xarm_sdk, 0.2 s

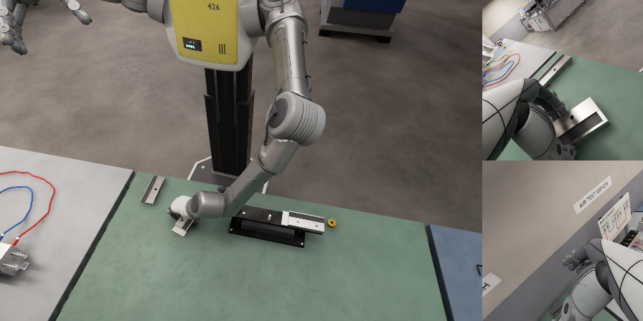R 561 -103 1511, 58 62 -53, 65 -74 -17, 104, tips 9 -10 133, 25 112 135, 7 113 135, -11 113 131. L 547 52 866, 0 0 -100, 22 98 0, 44, tips 14 -20 134, 25 -80 135, 7 -80 135, -11 -80 131. Camera 911 333 1727, -60 -16 -79, -27 96 2
right.set_servo_cartesian([560.6, -103.1, 1510.8, -162.2, -56.5, 26.0])
right.set_gripper_position(850)
right.move_thumb(8.8, -9.9, 133.1)
right.move_index(24.9, 112.2, 134.9)
right.move_middle(6.5, 112.7, 135.3)
right.move_ring(-11.4, 113.1, 131.4)
left.set_servo_cartesian([547.3, 51.6, 865.8, 179.9, -0.1, 167.2])
left.set_gripper_position(359)
left.move_thumb(13.6, -20.0, 133.9)
left.move_index(25.2, -79.7, 135.3)
left.move_middle(6.7, -80.3, 135.2)
left.move_ring(-11.2, -80.5, 131.5)

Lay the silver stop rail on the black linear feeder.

right.set_servo_cartesian([561.1, -102.8, 1510.6, -162.3, -56.5, 26.1])
left.set_servo_cartesian([547.4, 51.9, 893.8, 179.9, -0.1, 167.2])
left.set_gripper_position(238)
left.move_thumb(16.6, -57.0, 122.9)
left.move_index(23.2, -58.7, 130.3)
left.move_middle(6.4, -69.3, 132.2)
left.move_ring(-11.2, -73.5, 129.7)
